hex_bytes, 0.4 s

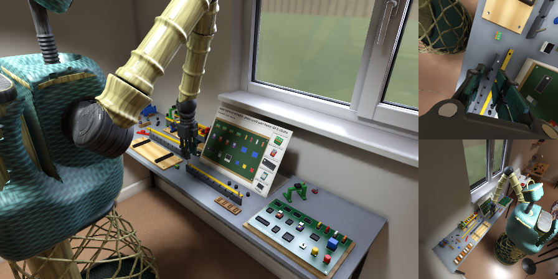R -97 652 1107, 1 100 -1, 67 0 74, 27. Base. Camera 1515, 0 47 88, 100 1 0

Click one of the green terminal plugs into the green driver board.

BCB7FF9D47FC7FF7BCC25800800800
